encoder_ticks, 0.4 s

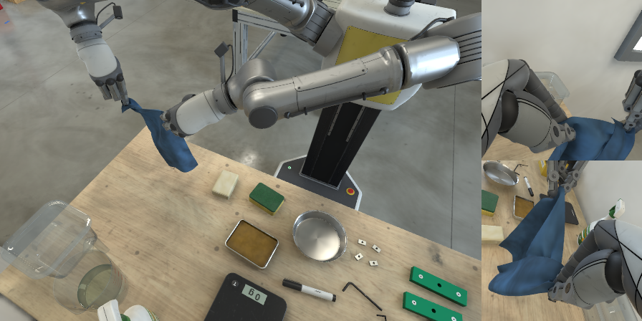R joints 119 42 134 54 -105 -99 -112, 596 -557 295, -1 1 -100, 57 82 0, 0, tips 17 44 136, 18 57 136, 7 48 67, -11 47 60. L joints 121 9 -109 59 -48 12 -109, 616 -400 321, -16 -79 -60, -98 20 0, 0, tips 17 -43 135, 18 -57 136, 7 -48 67, -11 -47 60. Torso joints 737. Camera 948 -49 759, -54 -26 -80, -44 90 1
3404,2524,3572,2659,855,922,776,0,17,44,136,18,57,136,7,48,67,-11,47,60,3430,2152,809,2717,1507,2181,805,0,17,-43,135,18,-57,136,7,-48,67,-11,-47,60,737

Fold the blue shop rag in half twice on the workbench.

3404,2483,3542,2724,901,955,786,0,22,82,116,25,20,116,7,48,68,-11,46,60,3473,2146,839,2644,1526,2334,743,0,21,-79,117,26,-21,116,7,-48,67,-11,-47,60,737
